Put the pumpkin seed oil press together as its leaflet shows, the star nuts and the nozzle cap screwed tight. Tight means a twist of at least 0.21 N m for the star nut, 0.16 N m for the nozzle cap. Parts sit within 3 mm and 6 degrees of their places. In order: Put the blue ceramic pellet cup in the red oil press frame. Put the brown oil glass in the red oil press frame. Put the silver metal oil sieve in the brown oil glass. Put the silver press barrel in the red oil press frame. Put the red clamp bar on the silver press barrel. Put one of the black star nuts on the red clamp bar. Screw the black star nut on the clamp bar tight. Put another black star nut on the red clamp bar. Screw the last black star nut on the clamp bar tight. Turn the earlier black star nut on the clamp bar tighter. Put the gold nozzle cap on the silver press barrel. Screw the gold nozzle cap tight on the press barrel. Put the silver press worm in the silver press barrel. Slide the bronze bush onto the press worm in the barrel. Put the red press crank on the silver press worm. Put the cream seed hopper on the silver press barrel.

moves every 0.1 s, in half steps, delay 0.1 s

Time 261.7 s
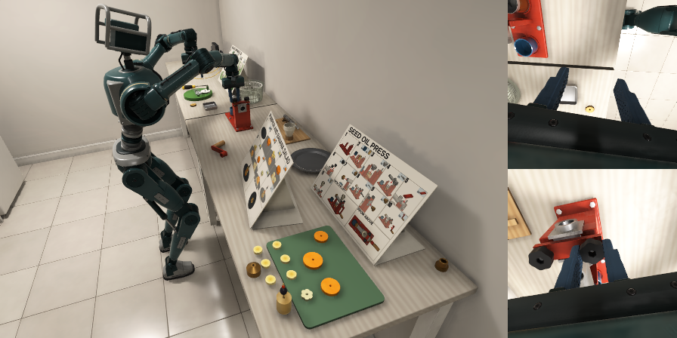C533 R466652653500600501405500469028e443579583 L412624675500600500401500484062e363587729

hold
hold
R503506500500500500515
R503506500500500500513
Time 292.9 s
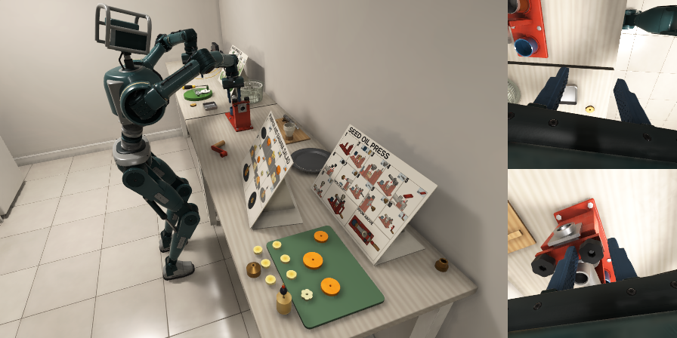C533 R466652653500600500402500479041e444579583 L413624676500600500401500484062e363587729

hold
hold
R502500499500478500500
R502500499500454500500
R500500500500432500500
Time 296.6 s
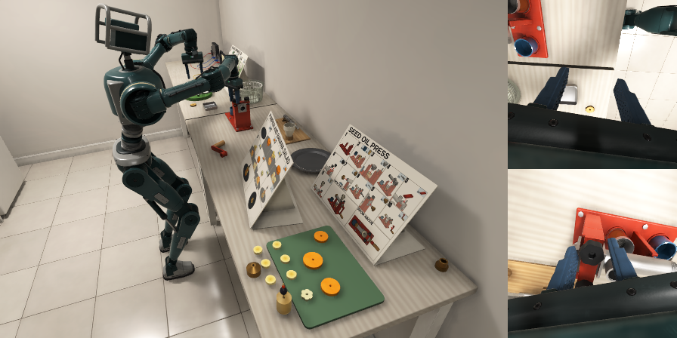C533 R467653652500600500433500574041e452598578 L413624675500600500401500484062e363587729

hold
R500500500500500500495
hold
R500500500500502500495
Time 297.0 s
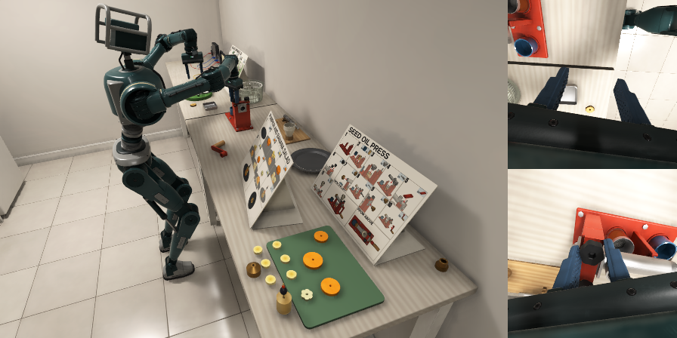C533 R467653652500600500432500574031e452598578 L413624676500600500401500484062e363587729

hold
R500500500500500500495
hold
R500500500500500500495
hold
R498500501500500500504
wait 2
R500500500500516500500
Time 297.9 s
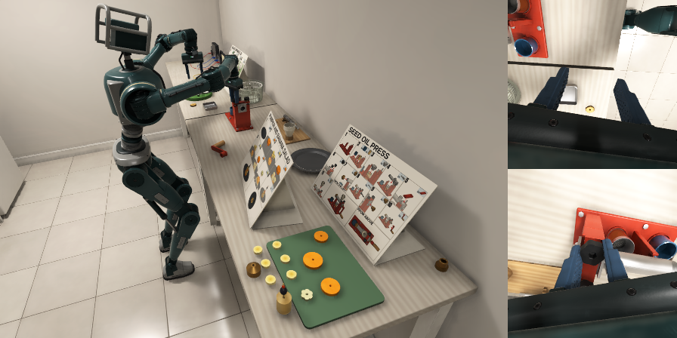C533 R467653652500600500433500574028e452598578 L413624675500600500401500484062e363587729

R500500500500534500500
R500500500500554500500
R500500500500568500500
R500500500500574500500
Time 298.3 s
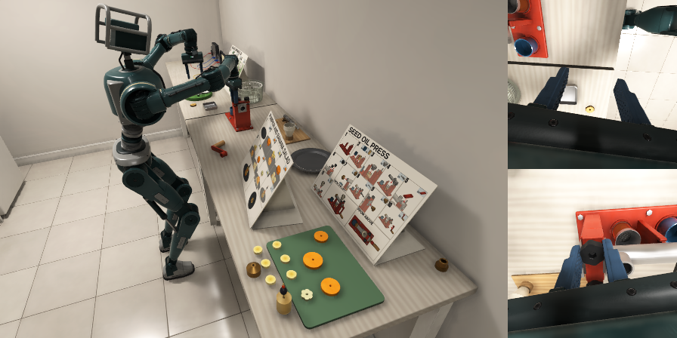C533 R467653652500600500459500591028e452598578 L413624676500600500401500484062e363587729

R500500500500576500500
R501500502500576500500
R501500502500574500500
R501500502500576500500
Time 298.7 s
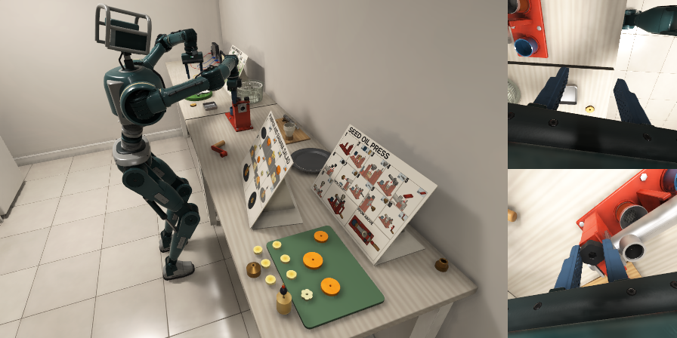C533 R467653652500600500516500599028e452597579 L413624675500600500401500484062e363587729

R501500502500576500500
R500500500500576500500e496486501
R500500500500572500500
R500500500500558500500
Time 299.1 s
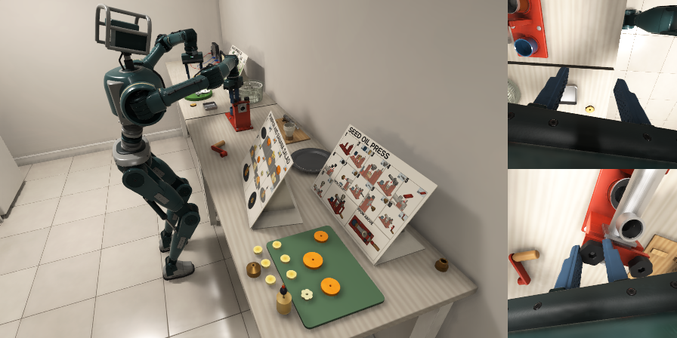C533 R466653652500600500567500574028e451595579 L413624676500600500401500484062e363587729

R500500500500542500500
R500500500500522500500
R500498500500508500500
hold
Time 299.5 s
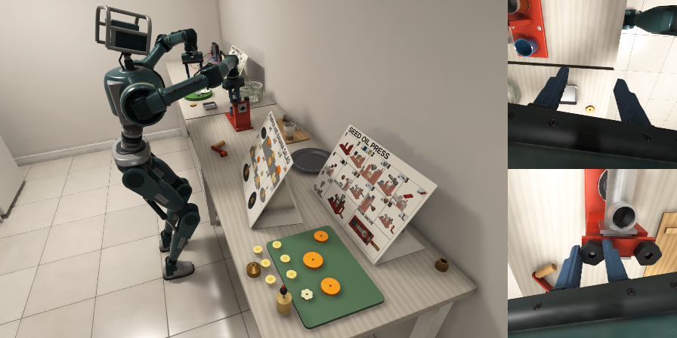C533 R466653652500600500584500553028e451594579 L413624676500600500401500484062e363587729

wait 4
R500496500
hold
hold
R498496501500516500500
R498496501500534500500
R498496501500552500500
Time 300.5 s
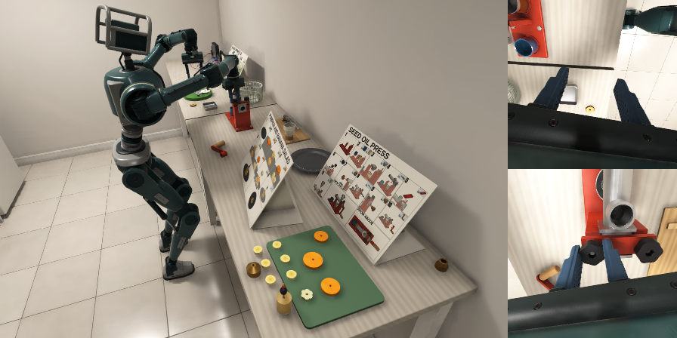C533 R466653652500600500587500549028e451594579 L413624676500600500401500484062e363587729

R498496501500568500500
R498496501500574500500
R498496501500576500500
R498496501500576500500
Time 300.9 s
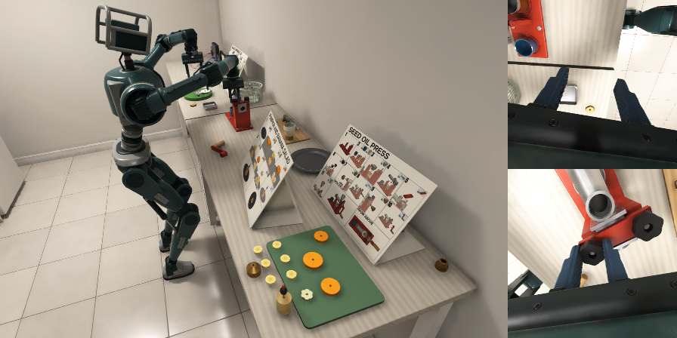C533 R466653652500600500600500496028e450593579 L413624675500600500401500484062e363587729

R498496501500576500500
R498496501500576500500
R500496500500574500500e494482505
R500496500500576500500
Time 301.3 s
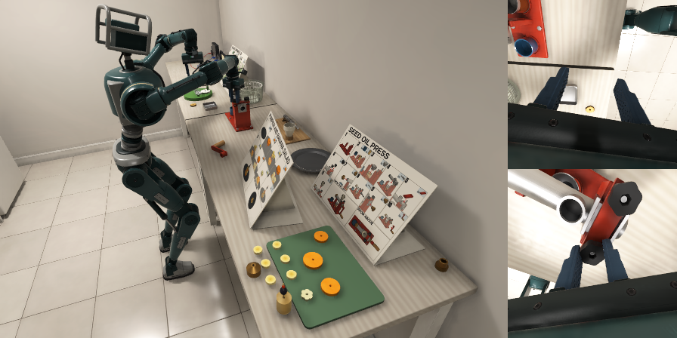C533 R466653652500600500581500442028e450591579 L413624675500600500401500484062e363587729

R500496500500574500500
R500496500500560500500
R498496501500542500500
R498496501500522500500
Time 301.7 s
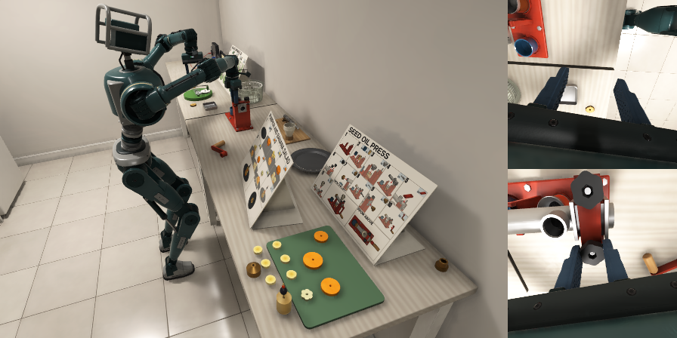C533 R466653652500600500544500410028e449588580 L413624675500600500401500484062e363587729

hold
hold
R498496501500516500500
R498496501500536500500
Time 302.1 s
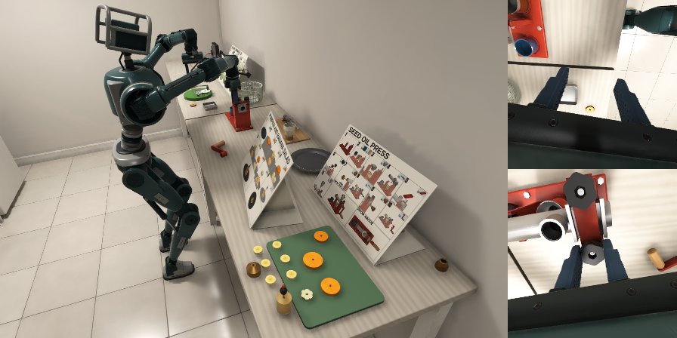C533 R466653652500600500536500407028e448588580 L413624675500600500401500484062e363587729

R498496501500554500500
R498498501500568500500
R498498501500574500500
R498498501500576500500
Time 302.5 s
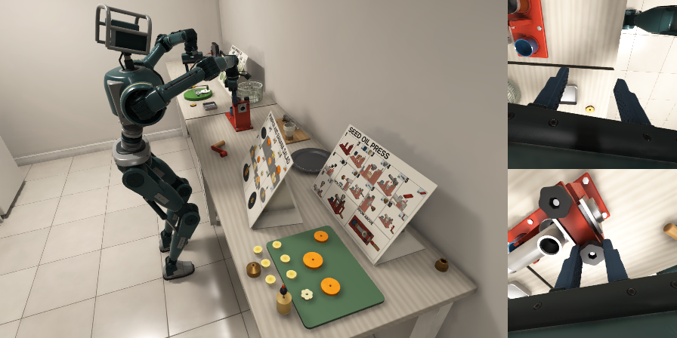C533 R466653652500600500493500400028e448586580 L413624675500600500401500484062e363587729

R498498501500578500500
R498498501500578500500
R500498503500576500500
R500498503500576500500
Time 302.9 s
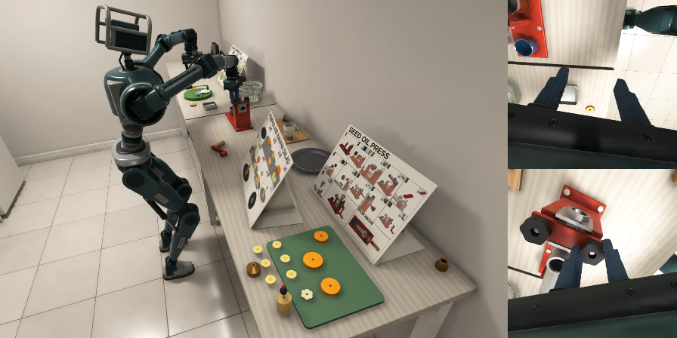C533 R466653653500600500440500420028e446584581 L413624675500600500401500484062e363587729

R501498502500578500500
R500498500500574500500e489482506
R502498499500560500500
R502498499500544500500
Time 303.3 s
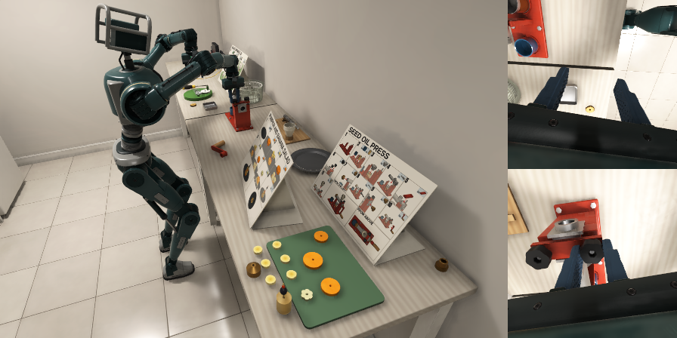C533 R466653653500600500407500464027e444581582 L413624675500600500401500484062e363587729

R502498499500524500500
R502498499500510500500
hold
hold
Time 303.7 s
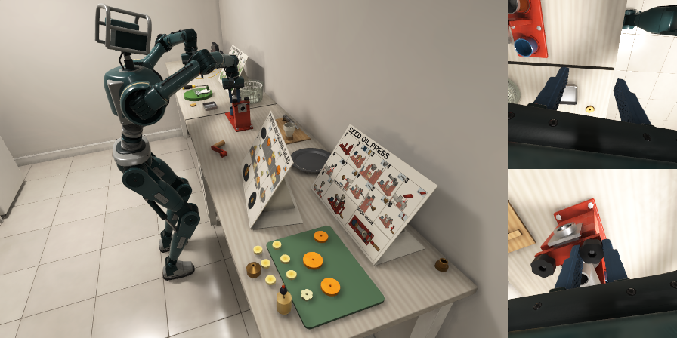C533 R466653653500600500402500478027e444580583 L413624676500600500401500484062e363587729

R502498499500500500490
hold
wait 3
R502498499500504500500
R502498499500508500500
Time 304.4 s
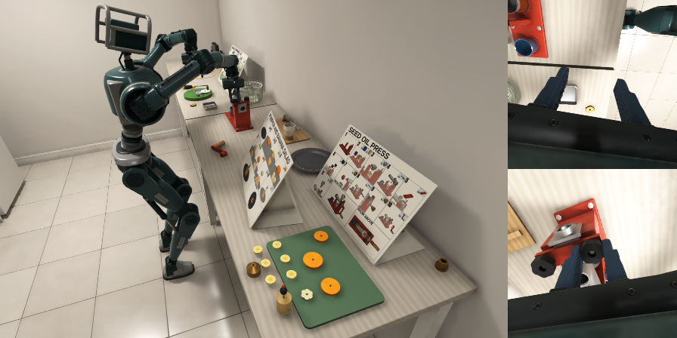C533 R466653653500600500402500479027e444580583 L413624676500600500401500484062e363587729

R502498499500514500500
R500498500500518500500
R499498498500520500500
R499498498500520500500
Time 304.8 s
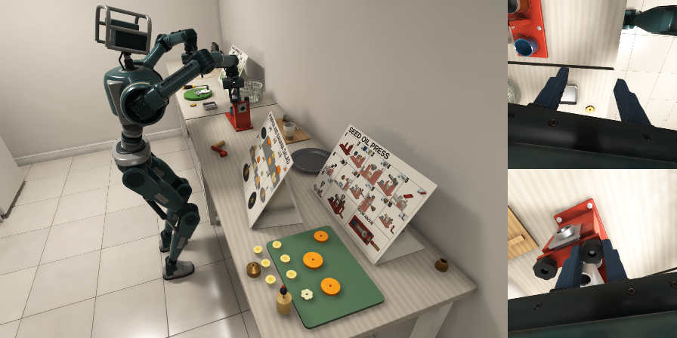C533 R466653653500600500401500485027e443580583 L413624676500600500401500484062e363587729

R499498498500520500500
R499498498500520500500
R499498498500516500500
R499498498500512500500
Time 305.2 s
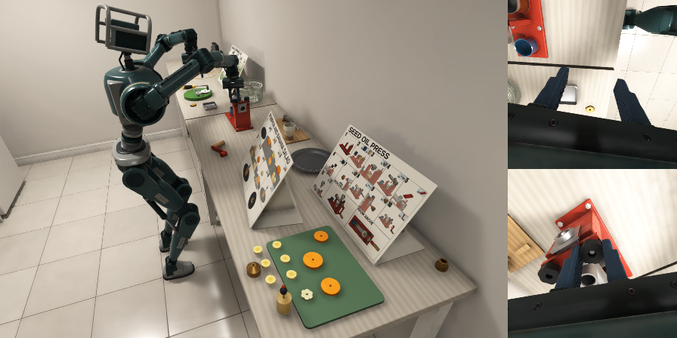C533 R467653653500600500400500501027e443579583 L413624676500600500401500484062e363587729

hold
hold
R499498498500506500500
R499498498500510500500
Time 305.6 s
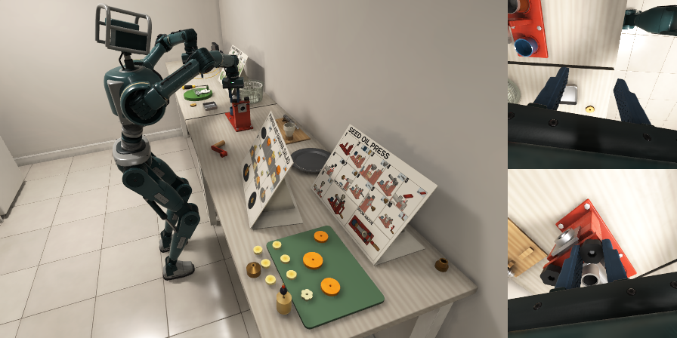C533 R467653653500600500400500506027e443579583 L413624676500600500401500484062e363587729

R499498498500512500500
R499498498500514500500
R497498500500516500500e484482512
R499498498500516500500e473470517
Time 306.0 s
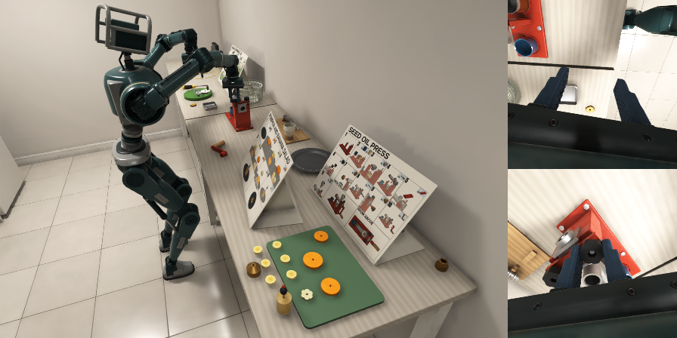C533 R467653653500600500401500512027e442578584 L413624676500600500401500484062e363587729

R499498498500514500500e475476516
R499498498500512500500
hold
hold
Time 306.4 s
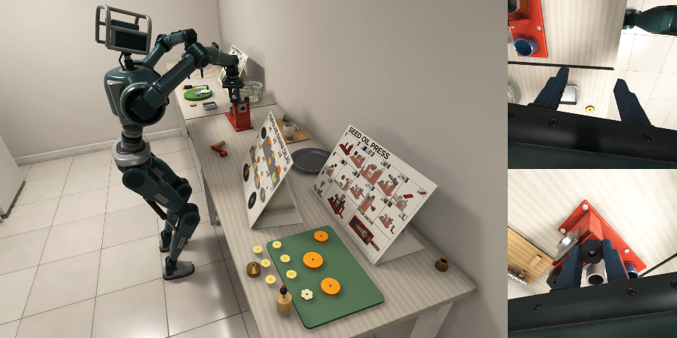C533 R467653653500600500403500522027e438574587 L413624676500600500401500484062e363587729

hold
R497498500499502498514
R497498500499502498512
hold
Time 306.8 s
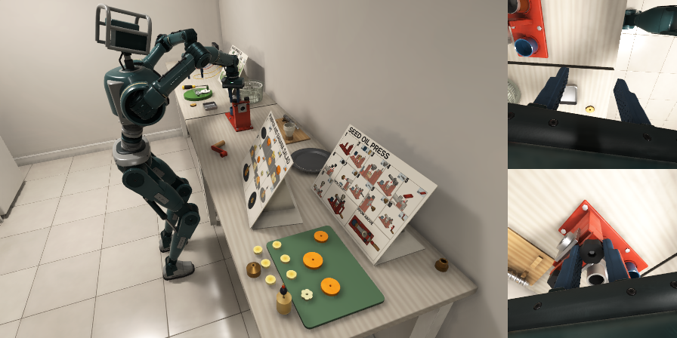C533 R466653653500600500403500524033e438574587 L413624676500600500401500484062e363587729

R500500500500500500500
hold
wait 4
R502502499
hold
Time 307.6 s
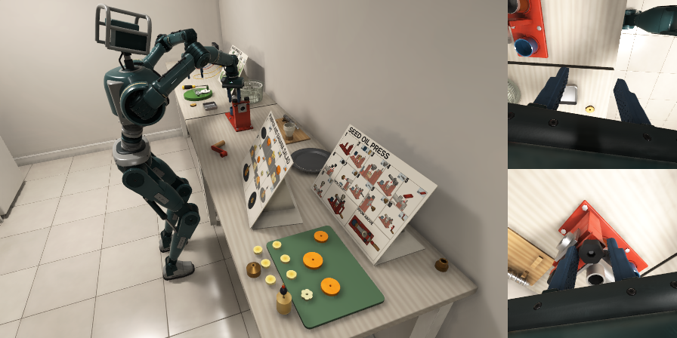C533 R466652653500600500403500524039e438574587 L413624676500600500401500484062e363587729

hold
hold
R500500500500480500500
R500500500500458500500
R500500500500436500500
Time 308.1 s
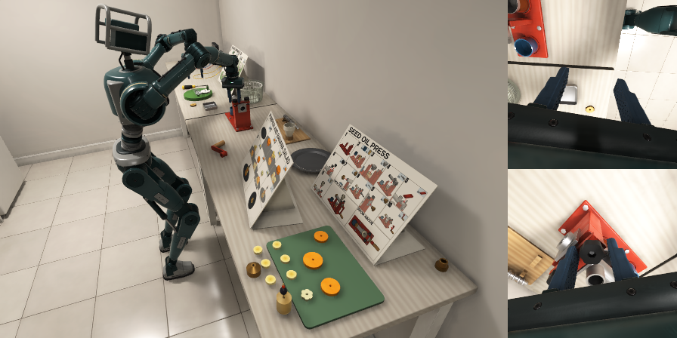C533 R467653653500600500402500518039e438574586 L413624676500600500401500484062e363587729

R500500500500418500500
R500500500500410500500e512510493
R500500500500414500500
R498500501500430500500
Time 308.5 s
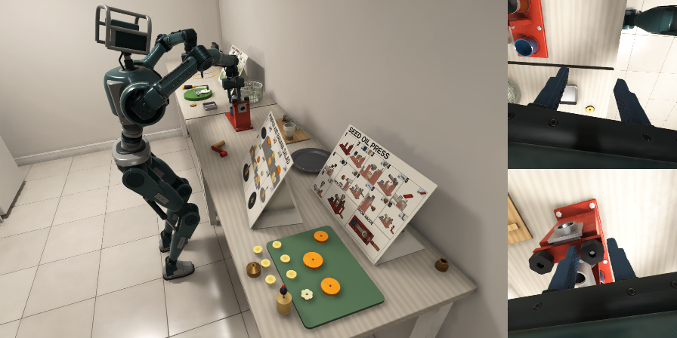C533 R466653653500600500408500461039e441576584 L413624675500600500401500484062e363587729

R500500500500448500500
R500500500500472500500
hold
hold
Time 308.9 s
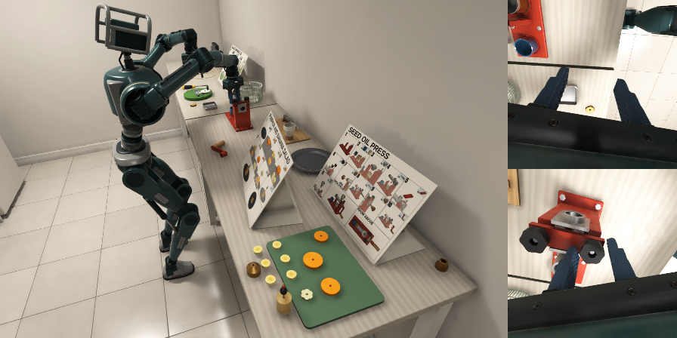C533 R466653653500600500431500428039e443578583 L413624675500600500401500484062e363587729

R501500502500500500461
hold
R500500500
hold
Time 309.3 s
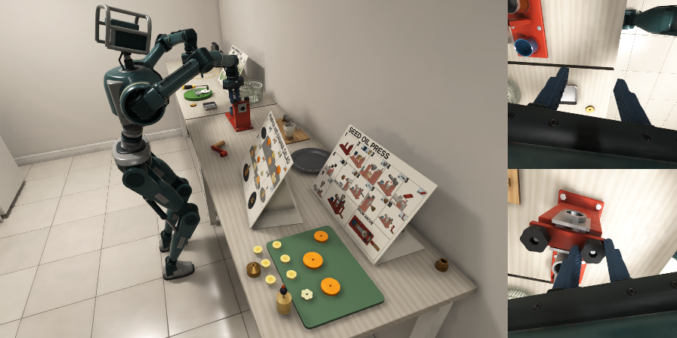C533 R466653653500600500431500428028e443579584 L413624675500600500401500484062e363587729

hold
hold
R501500502500506500500
R501500502500510500500
R500500500500518500500
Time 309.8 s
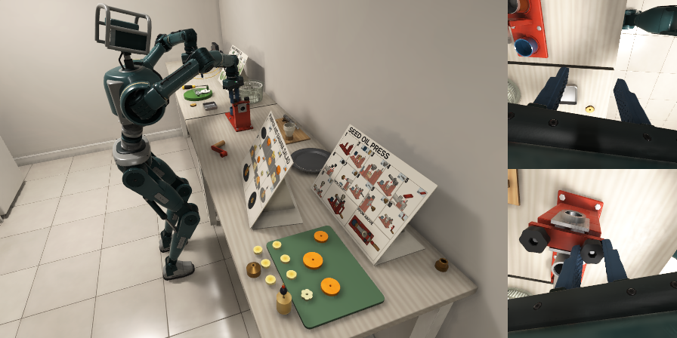C533 R466653653500600500430500429027e443579584 L413624675500600500401500484062e363587729

R500500500500524500500
R500500500500524500500
R500500500500524500500
R500500500500524500500
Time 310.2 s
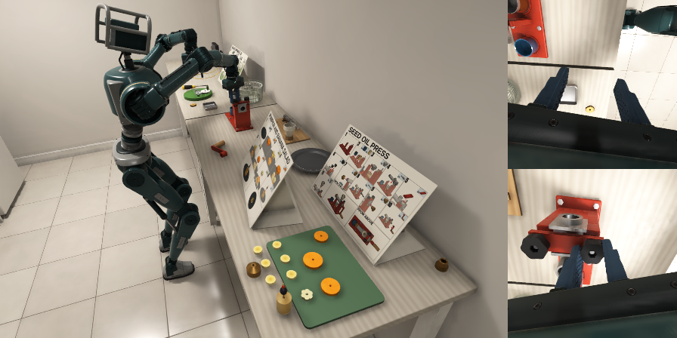C533 R466653653500600500420500440027e442578584 L413624675500600500401500484062e363587729

R500500500500524500500
R500500500500524500500
R500500500500524500500
R500500500500520500500
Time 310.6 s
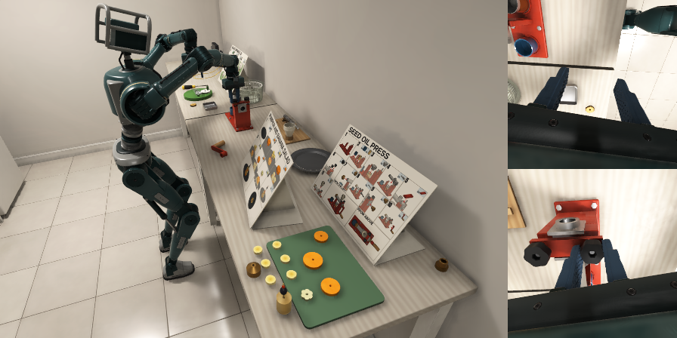C533 R466653653500600500411500454027e441577584 L413624676500600500401500484062e363587729

R500500500500514500500
R500500500500510500500
hold
hold
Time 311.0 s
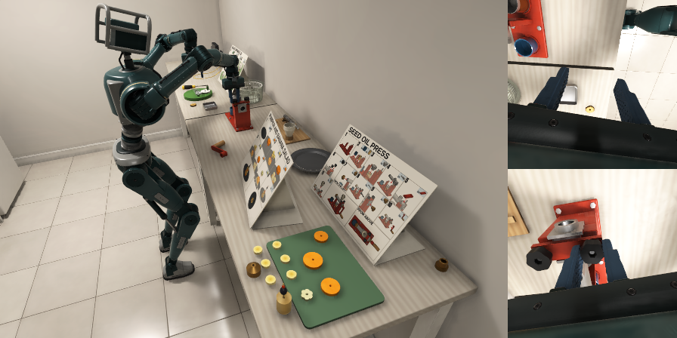C533 R466653653500600500408500461027e441577585 L413624676500600500401500484062e363587729

R500500500500506500500
R500500500500512500500
R500500500500518500500
R500500500500522500500
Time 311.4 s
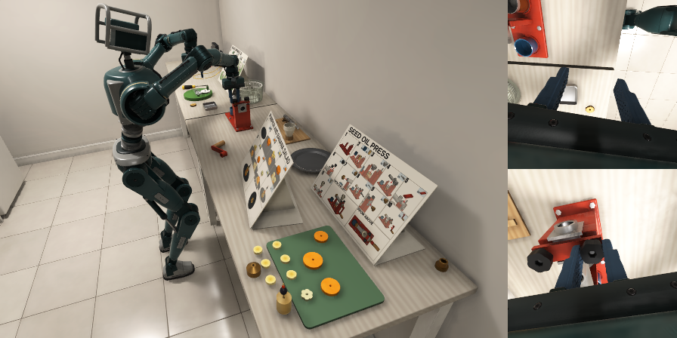C533 R466653653500600500406500465027e441576585 L413624676500600500401500484062e363587729

R500500500500524500500
R500500500500524500500
R502500499500526500500
R500500497500526500500
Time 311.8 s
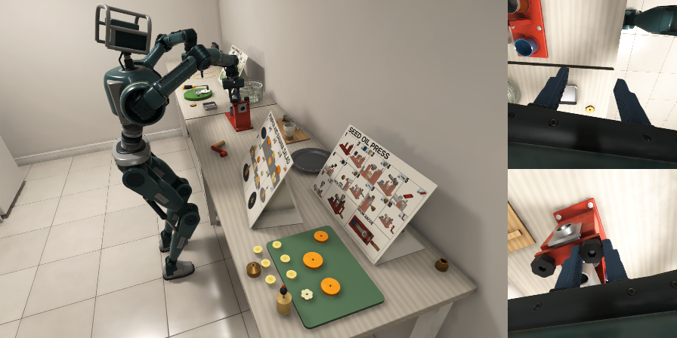C533 R466653653500600500402500481028e440576585 L413624676500600500401500484062e363587729

R502500499500526500500
R500500500500524500500
R500500500499520498500
R500500500500516500500
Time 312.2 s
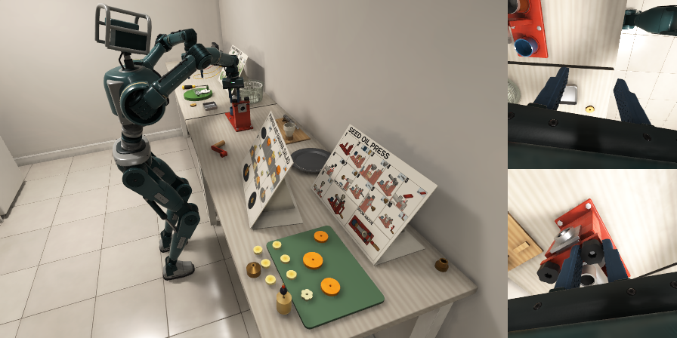C533 R467653653500600500400500496028e439575586 L413624675500600500401500484062e363587729

hold
hold
R500500500500502500515
R500500500500502500513
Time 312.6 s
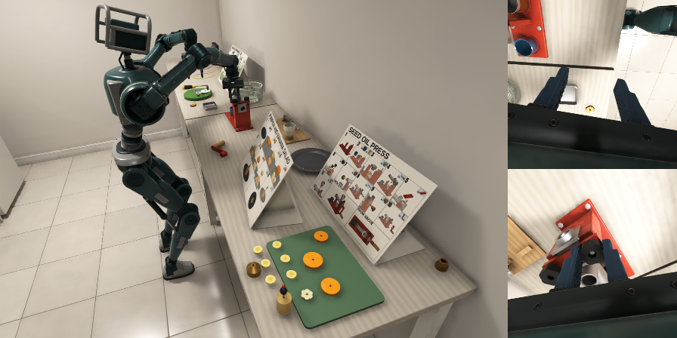C533 R467653653500600500400500502028e439575586 L413624675500600500401500484062e363587729

hold
hold
hold
hold
R501496502500492500500
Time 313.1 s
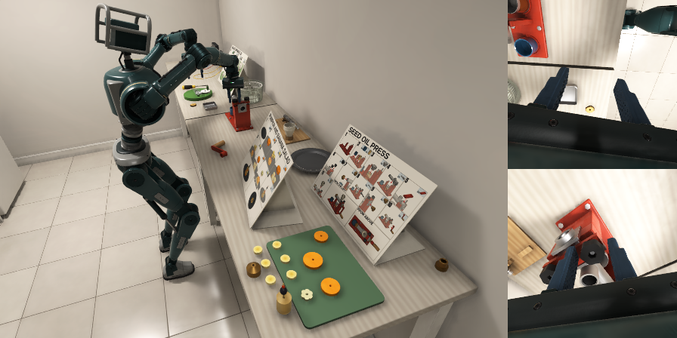C533 R467653653500600500400500503041e439575586 L413624676500600500401500484062e363587729

R501490502500482500500
R500484500500474500504
R500480500500466500500
R501478502500462500500
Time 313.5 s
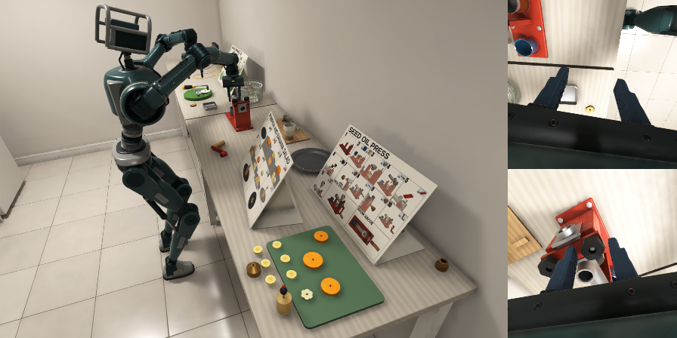C533 R467650653500600500401500487045e439574585 L413624676500600500401500484062e363587729

R504482502500464500500
R510490503500464500500
R515496504499464498500
R518498507500464500500
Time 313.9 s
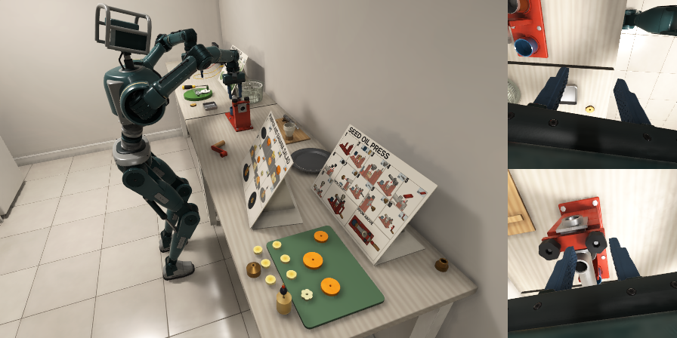C533 R468647653500600500409500460045e440575584 L413624675500600500401500484062e363587729

R518500507500462500503
R519502506500462500500
R519500506500464500495
R522498506500464500500
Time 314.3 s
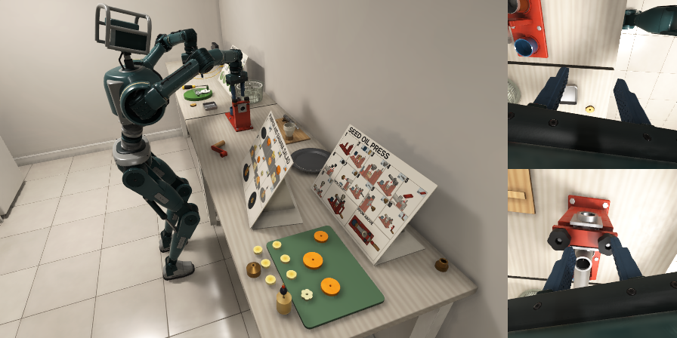C533 R472647655500600500424500435048e442579586 L413624675500600500401500484062e363587729

R520500507500464500500
R519498506500464500500
R519498506499464498500
R520498507499462498500
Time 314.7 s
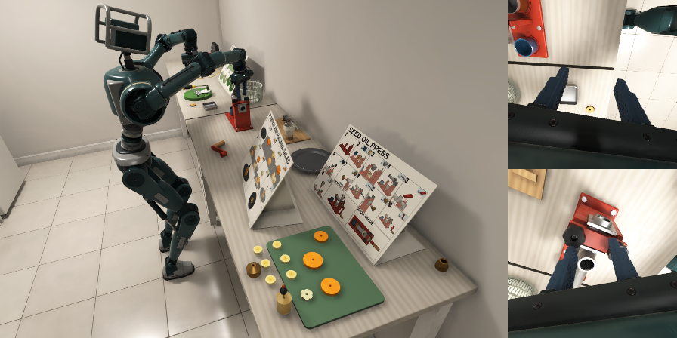C533 R476646656500600500445500416043e443584589 L413624676500600500401500484062e363587729

R519500506500462500500
R519500506502464499500
R519502506500464500500
R515508504500462500500
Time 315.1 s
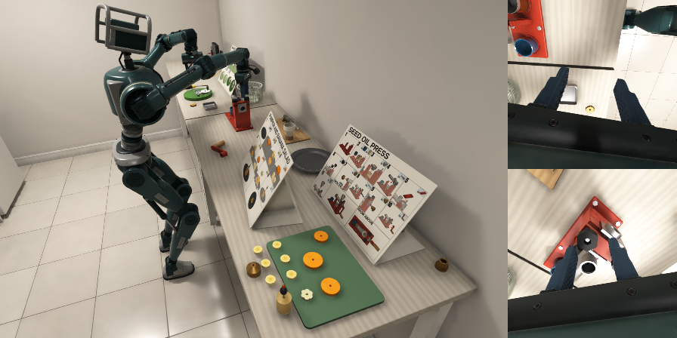C533 R481646657500600500471500404043e443588592 L413624675500600500401500484062e363587729

R507516502500462500500
R503520500502464499500
R500522500500466500500
R500520500500472500500
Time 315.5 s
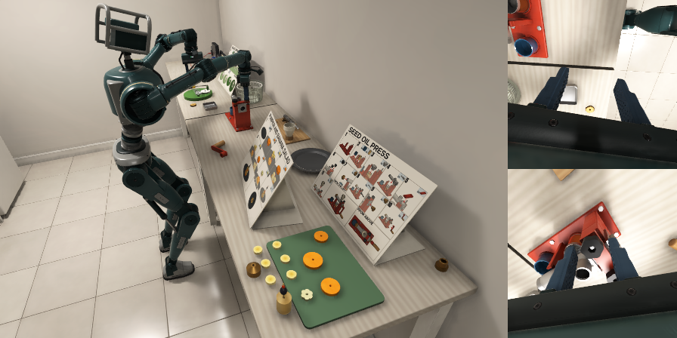C533 R482649658500600500496500400043e443592593 L413624676500600500401500484062e363587729

R501514502500480500500
R500506500500490500500
R500502500
hold
